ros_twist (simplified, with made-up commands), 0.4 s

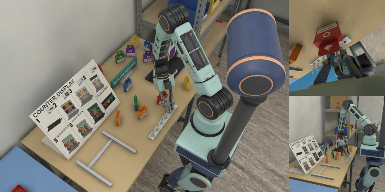R 264 -100 861, -43 25 -87, -50 -87 0, 22. Base. Camera -75 672 2018, 34 -52 -79, -84 -55 0

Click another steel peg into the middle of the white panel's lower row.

twist: {linear: {x: 0.000, y: 0.000, z: -0.002}, angular: {x: 0.00, y: 0.01, z: 0.00}}
gripper: {position: 0.000}
cmd_vel: {linear: {x: 0.000, y: 0.000}, angular: {z: 0.000}}
